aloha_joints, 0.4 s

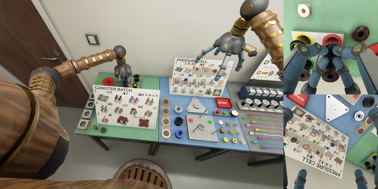R joints 35 74 -63 90 72 -115 -43, 750 -215 1236, 0 0 -100, 0 100 0, 195, tips 0 -110 179, 109 0 179, 0 109 179, -109 0 179. L joints 58 68 -96 91 67 -84 4, 695 359 948, 1 0 -100, -85 52 -1, 20, tips 0 19 179, 20 -2 179, 0 -20 179, -20 0 179. Torso joints 481. Base. Camera 105 22 1714, 54 18 -82, 31 -95 0
[1.010, 1.182, -1.678, 1.597, 1.173, -1.473, 0.078, 0.10, 0.000, 0.019, 0.179, 0.020, -0.002, 0.179, 0.000, -0.020, 0.179, -0.020, 0.000, 0.179, 0.616, 1.295, -1.105, 1.567, 1.260, -2.015, -0.758, 1.00, 0.000, -0.110, 0.179, 0.109, 0.000, 0.179, 0.000, 0.109, 0.179, -0.109, 0.000, 0.179, 0.481, 0.000, 0.000, 0.000]

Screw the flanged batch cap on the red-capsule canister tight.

[0.895, 1.270, -1.733, 1.529, 1.230, -1.560, -0.260, 0.30, 0.000, 0.041, 0.179, 0.043, 0.002, 0.179, 0.002, -0.041, 0.179, -0.038, -0.001, 0.179, 0.617, 1.296, -1.104, 1.569, 1.261, -2.017, -0.756, 1.00, 0.000, -0.110, 0.179, 0.109, 0.000, 0.179, 0.000, 0.109, 0.179, -0.109, 0.000, 0.179, 0.480, 0.000, 0.000, 0.000]
